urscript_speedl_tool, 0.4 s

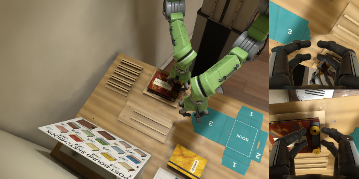R 137 943 499, 0 100 1, 84 0 -54, 35, tips 18 -25 146, 18 26 147, -18 25 146, -18 -26 146. L 176 897 330, 0 100 0, -100 0 7, 12, tips 18 14 131, 18 -14 131, -18 -14 131, -18 14 131. Base. Camera 1014, -8 89 45, 100 9 0

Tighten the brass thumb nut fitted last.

speedl(in_tool([0.011, 0.030, -0.001, 0.00, 0.00, -1.66]), a=5) # right
rq_move(184) # right
set_thumb([0.000, 0.000, 0.000]) # right
set_index([0.000, 0.000, 0.000]) # right
set_middle([0.000, 0.000, 0.000]) # right
set_ring([0.000, 0.000, 0.000]) # right
speedl(in_tool([0.000, 0.000, 0.000, 0.00, 0.00, 0.00]), a=5) # left
rq_move(231) # left
set_thumb([0.000, 0.000, 0.000]) # left
set_index([0.000, 0.000, 0.000]) # left
set_middle([0.000, 0.000, 0.000]) # left
set_ring([0.000, 0.000, 0.000]) # left
set_base([0.000, 0.000, 0.000])
